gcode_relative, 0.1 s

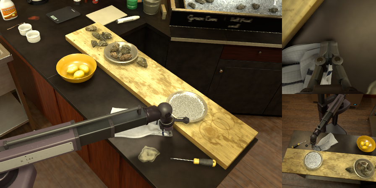R 350 -734 -25, 2 -28 -96, -100 -5 -1, 0. Camera -454 -525 1093, 69 -3 -72, 2 -100 6

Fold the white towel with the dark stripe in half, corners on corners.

G91 G1 X-6.3 Y4.0 Z1.1 A-0.1 B-0.2 C-1.0 S0.1
